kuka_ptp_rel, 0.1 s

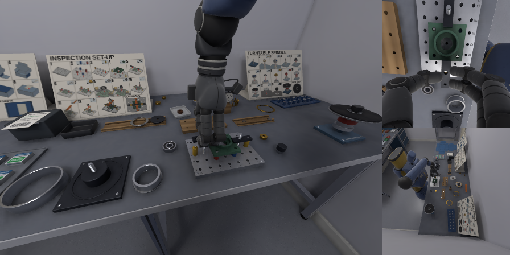R joints 147 33 -101 136 -64 47 11, 433 -59 81, 0 4 -100, -99 -16 0, 12, tips 0 -19 159, 15 16 160, -15 16 161. Torso joints 282. Base. Head -3 34. Camera 142 -8 316, 83 -4 -56, -5 -100 0

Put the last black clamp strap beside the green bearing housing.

PTP_REL {A1 -0.04, A2 0.00, A3 0.00, A4 0.04, A5 0.02, A6 -0.06, A7 0.03}
GRIP(0.0)
